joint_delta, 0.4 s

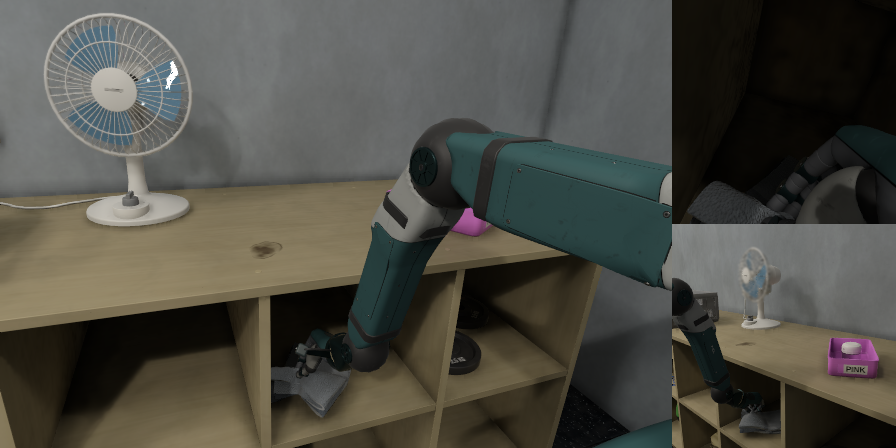R joints -9 80 83 -35 35, 702 130 419, 27 39 -88, 93 -32 14, 4, tips 16 41 123, 19 59 125, 4 61 125. Torso joints 399. Camera 14 336 993, 88 -34 -34, -35 -94 4

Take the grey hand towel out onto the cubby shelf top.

R497449619453473496t503523489i501481492m500490495
